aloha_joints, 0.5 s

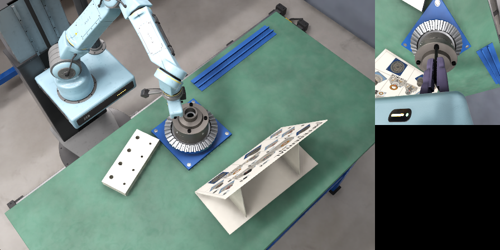R joints -63 38 -67 98 -120 -82 131, 520 161 185, -1 -1 -100, -86 51 0, 5. Torso joints 490. Base. Camera 1176 -290 1453, -39 30 -87, 66 75 -4
[-1.095, 0.661, -1.168, 1.718, -2.091, -1.439, 2.281, 0.07, 0.490, 0.000, 0.000, 0.000]

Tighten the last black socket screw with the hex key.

[-1.097, 0.646, -1.167, 1.710, -2.098, -1.442, 2.254, 0.00, 0.490, 0.000, 0.000, 0.000]
